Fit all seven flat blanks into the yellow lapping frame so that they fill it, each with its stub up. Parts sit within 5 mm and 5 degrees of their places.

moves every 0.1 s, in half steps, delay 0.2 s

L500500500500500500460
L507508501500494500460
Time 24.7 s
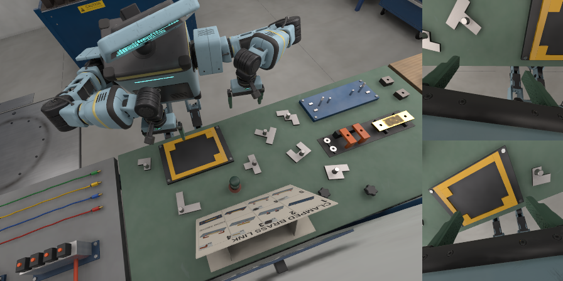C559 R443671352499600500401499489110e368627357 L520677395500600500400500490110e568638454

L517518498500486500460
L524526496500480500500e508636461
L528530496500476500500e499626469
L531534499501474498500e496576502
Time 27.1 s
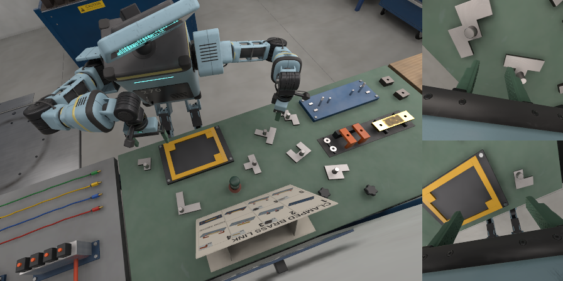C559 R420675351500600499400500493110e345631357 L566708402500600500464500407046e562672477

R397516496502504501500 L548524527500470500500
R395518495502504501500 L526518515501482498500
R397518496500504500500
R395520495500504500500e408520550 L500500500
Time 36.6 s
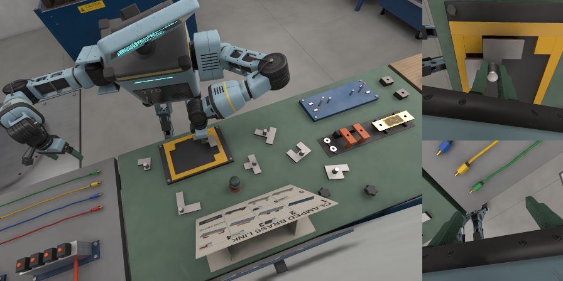C559 R328691348500600500400500506110e282650408 L472712375500600501511501401017e544633392

L499502502
L500506503502502501500
L500510503
L500512500
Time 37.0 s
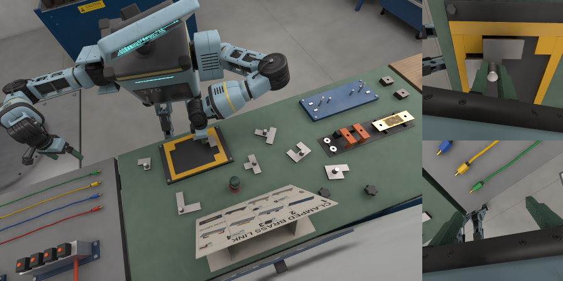C559 R328691348500600500400500506110e282650408 L472713375500600501510501401017e544633392

L499514502
L500514500
L500512503
L502508504
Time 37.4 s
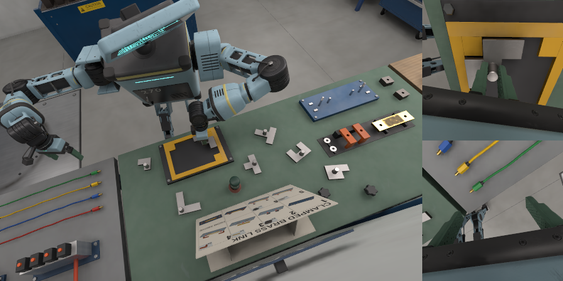C559 R328691348500600500400500506110e282650408 L472717375499600501510501400017e544636391

L502502504
hold
hold
L500502500500500500511
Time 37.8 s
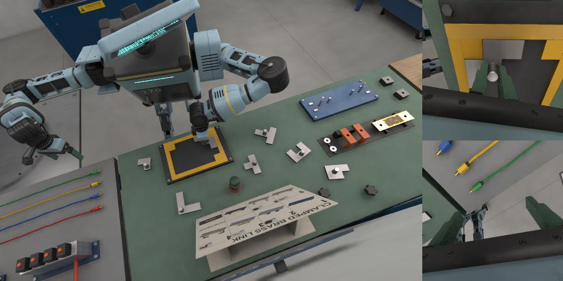C559 R328691348500600500400500506110e282650408 L472718376499600501509501400017e544636391

hold
hold
hold
R500500500500500500460 L499496502
R500494500500500500460 L499470502
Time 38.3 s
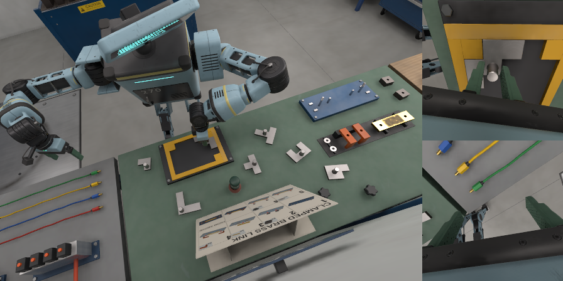C559 R328691348500600500400500506110e282650408 L472718376499600501509501400028e544636391

R500490500500500500460 L501438498
R500490500500500500460 L508412493e517462531
L520404487e521464539
L541416473e526474545
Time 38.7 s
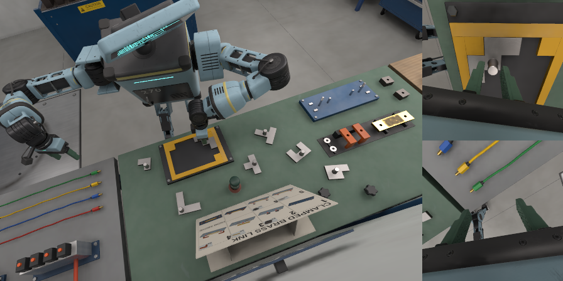C559 R328690348500600500400500506064e282650408 L472709376499600501509501400028e545630395

L558434461498500499500e533490548
L562462459
L551484466
L530498480501500498500
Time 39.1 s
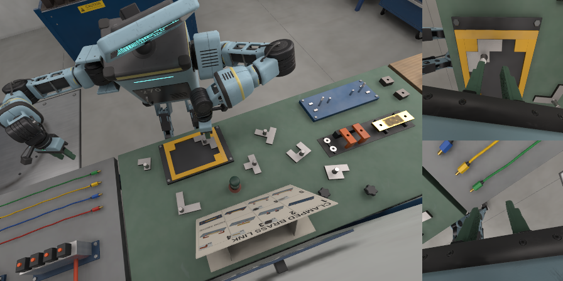C559 R328690348500600500400500506046e282650408 L482692370499600500509500400028e552627405

hold
hold
hold
hold
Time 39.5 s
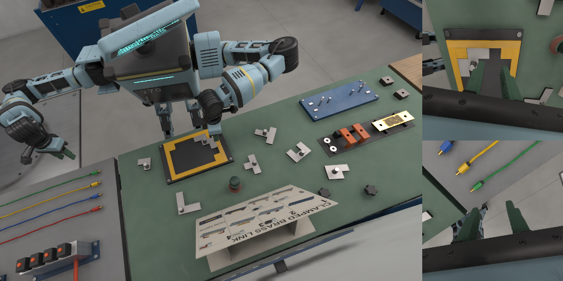C559 R328690348500600500400500506046e282650408 L487691366499600501509501400028e553628406

B500501501
B500504502
B501507503
B501509504
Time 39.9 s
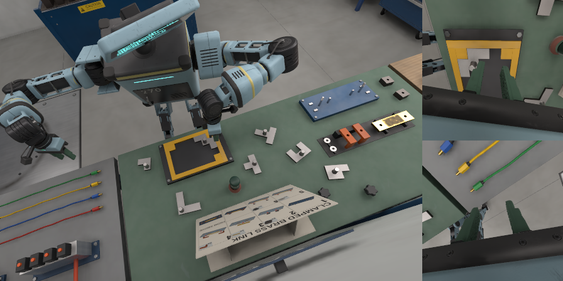C559 R329690348500600500400500506046e283650407 L488691366500600501509501400028e554628407

B502512506
B502515507
B502517508
B502519509
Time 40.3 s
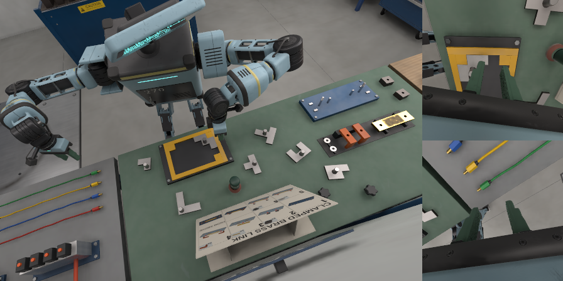C559 R334690347500600500400500505046e286650406 L493691367500600501511501401028e558628408

B503522510
B503524511
L501500498 B503526513
B503528514
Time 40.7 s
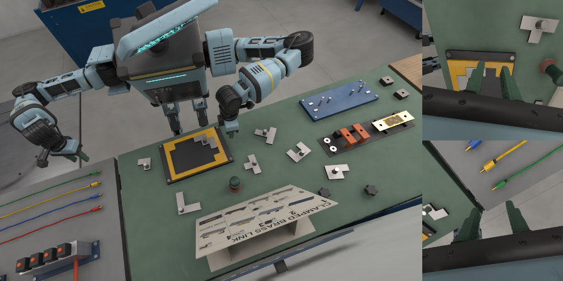C559 R348690344500600500400500502046e300650401 L506691369500600501514501401028e570628413

B503530514
B504532515
B504533516
B504535517
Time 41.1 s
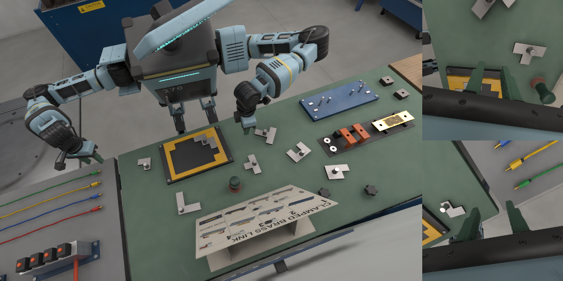C559 R364690341500600500400500498046e311650397 L521691372500600501518501402028e581628417

B504536517
B504537517
B504538518
B504539519
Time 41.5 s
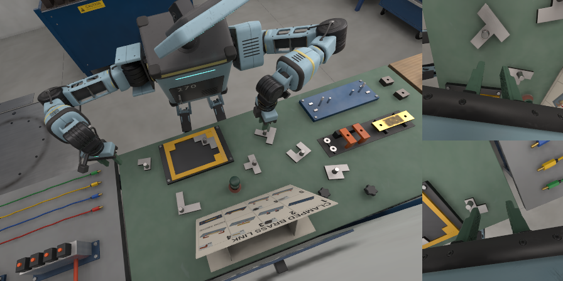C559 R385690338500600500400500493046e329650392 L540691378500600501523501403028e598628425

B504540519
B505540519
B505540519
B504541519
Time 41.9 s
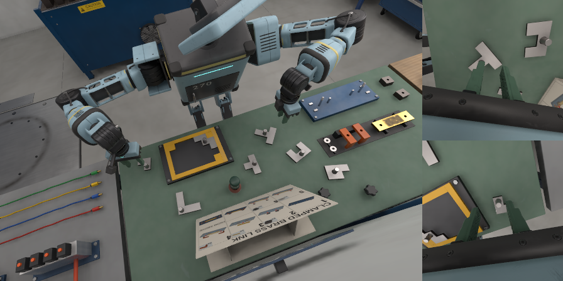C559 R409690337500600500401500487046e350650387 L562691385500600500528501404028e616628435

B504540519
B504540519
B505539519
B505539518
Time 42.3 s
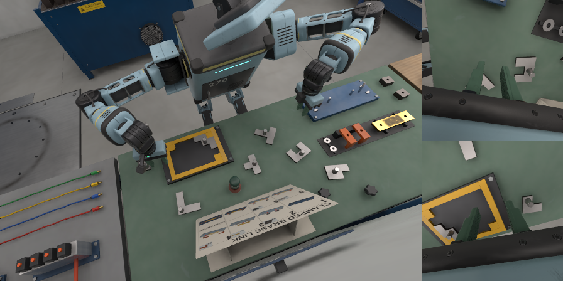C559 R434690337500600500402500481046e372650383 L584691393499600500534501406028e635628447

B504538518
B504536518
B504535517
B504534516
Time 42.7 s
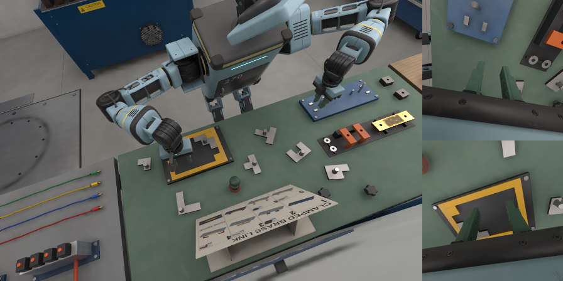C559 R457690337500600500403500476046e393650380 L604692402499600500539501408028e652628459

B503533515
B503531515
B503529514
B503527513
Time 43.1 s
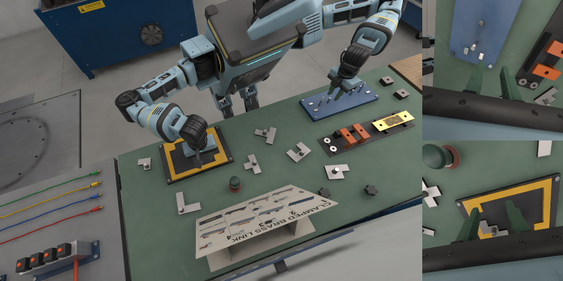C559 R480690340500600500404500471046e416650379 L623691412499600500544501410028e670628473

B503525512
B503523511
B503520510
B502518508
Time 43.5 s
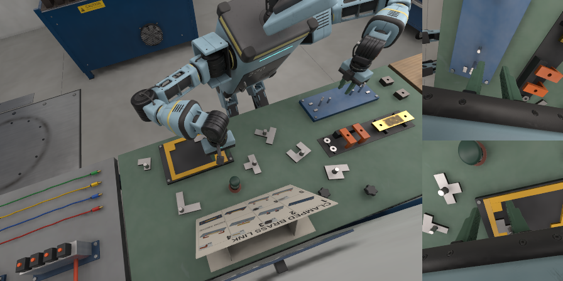C559 R494690341500600500405500468046e427650379 L634691419499600500547501412028e678628480

B502515507
B502513506
B501510505
B501508504
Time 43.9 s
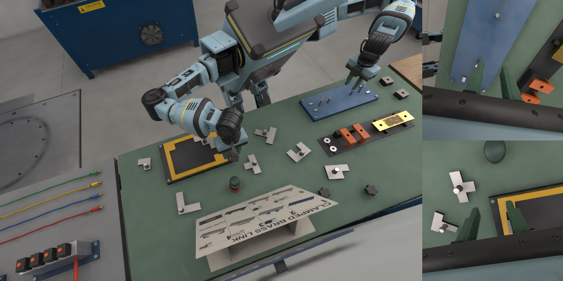C559 R505690343500600500406500465046e438650379 L643691424499600500549501413028e687628488

B501505502
hold
hold
hold
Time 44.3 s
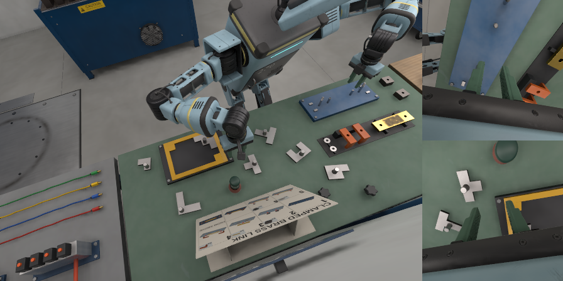C559 R508690344500600500407500464046e441650379 L646691426499600500550501413028e689628490

hold
hold
R476506481500526500500
R451512458500552500500
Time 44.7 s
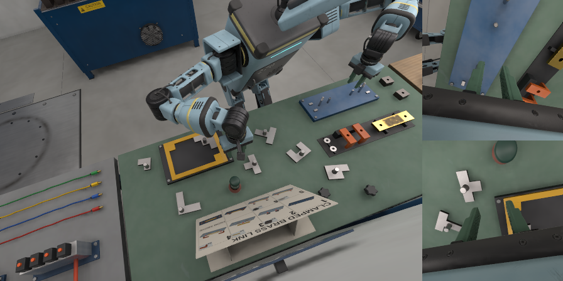C559 R508690344500600500407500465046e441650379 L645691426499600500550501413028e689628489

R434514447500566500500
R425516440500572500500
R422518437500576500500
R421520436500576500500
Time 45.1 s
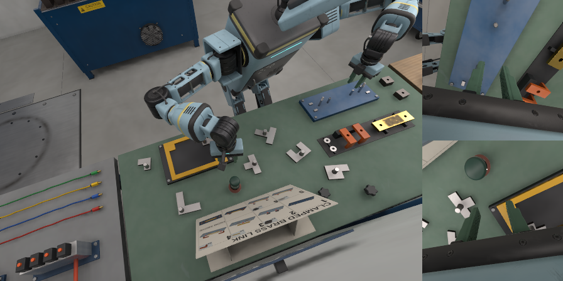C559 R497692335500600500400500502046e439651382 L645691426499600500550501413028e689628489

R421522436500578500500
R421522436498576501500
R421522436498574501500
R421524436500576500500
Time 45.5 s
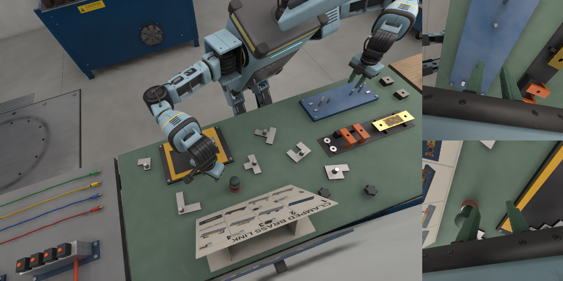C559 R480696322501600501418500557046e437652384 L645691426499600500550501413028e689628490

R424526438500576500500
R427528439499576503500
R431532442499576503500e524498474
R435536446498574501500
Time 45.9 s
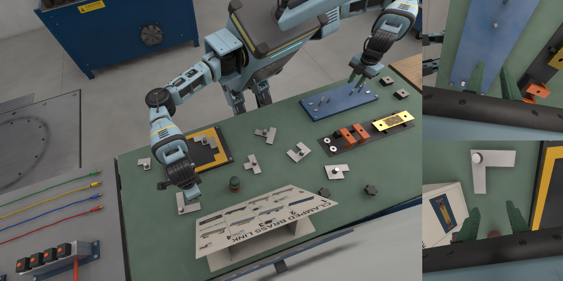C559 R463702308501600501461500592046e439653381 L645691426499600500550501413028e689628490

R450536456498568501500
R466538470498558501500
R483524484498536501500
hold
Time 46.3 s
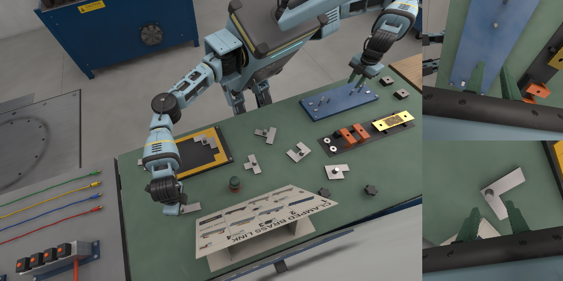C559 R450710298500600501514499599046e445653375 L645691426500600500550501413028e689628489

hold
R500500500
R500506500
R499526503
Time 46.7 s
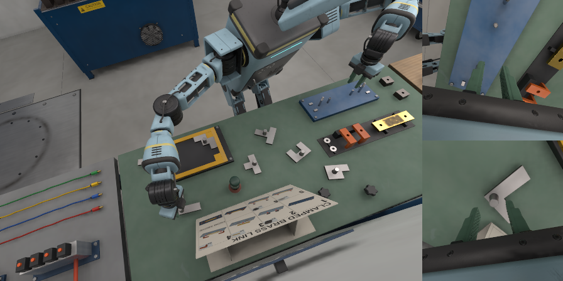C559 R449711297500600500524500597046e447654374 L645691426499600500550501413028e689628489

R501546506500500500490
R501552506
R499544503
R500526500
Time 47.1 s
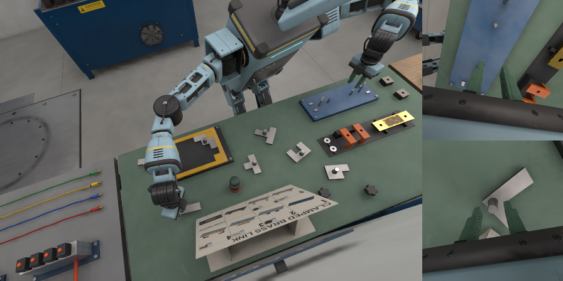C559 R449720298500600500524500597036e446656374 L645691426499600500550501413028e689628489

R500510500
hold
R500500500500500500464
hold
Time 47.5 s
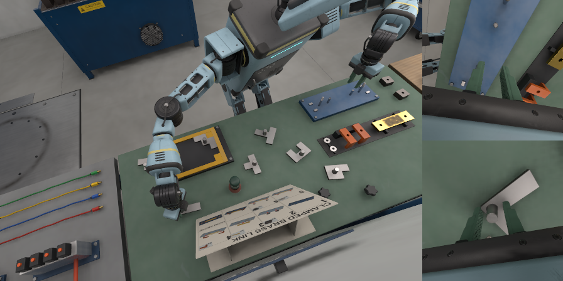C559 R449723298500600500524500597036e446657374 L645691426499600500550501413028e689628489

hold
hold
hold
hold
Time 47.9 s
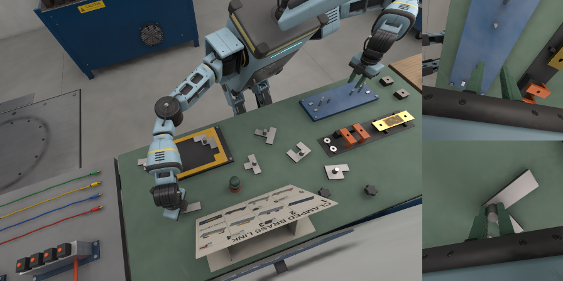C559 R449722298500600500524500597017e446657374 L645691426499600500550501413028e689628489

R500474500
R502444504
R510424527499498498500
R519424553501496497500
R523440578502496499500
